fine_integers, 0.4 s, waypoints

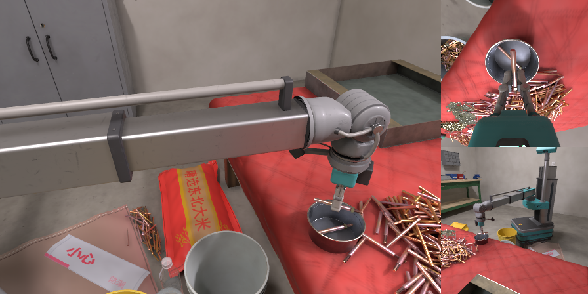R 779 665 89, 0 0 -100, -9 100 0, 7. Camera 816 193 516, -45 69 -56, 85 53 -3
77851,66498,8922,-1425,31374,1,658

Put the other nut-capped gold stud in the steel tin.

78211,66039,8892,-1414,31368,-13,0
